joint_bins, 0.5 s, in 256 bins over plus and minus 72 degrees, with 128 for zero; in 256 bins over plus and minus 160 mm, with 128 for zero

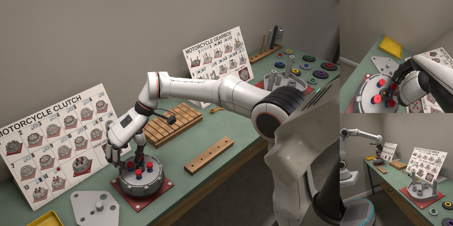R joints -24 15 97 18 77 -113, 493 343 964, -1 -1 -100, -17 99 -1, 28, tips 21 42 177, 33 91 178, 9 91 178, -14 57 94, -30 55 85. Torso joints 415. Base. Camera -198 437 1727, 74 -26 -63, -34 -94 -1

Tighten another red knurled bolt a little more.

128 128 129 128 127 128 54 128 128 128 128 128 128 128 128 128 128 128 128 128 128 128 128 128 128 128
